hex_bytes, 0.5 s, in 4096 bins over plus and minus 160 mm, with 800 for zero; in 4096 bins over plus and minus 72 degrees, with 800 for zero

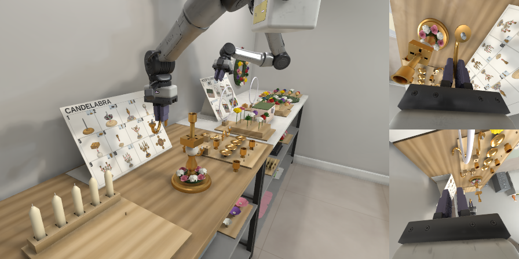R 138 172 1324, -29 82 -49, 85 0 -52, 15. L -104 227 737, 1 100 -1, -94 1 34, 9. Base. Camera 473, 1 34 94, 100 -2 0

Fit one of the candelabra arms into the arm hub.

800800800800800800D818F55138737F27F1977FFF800800800
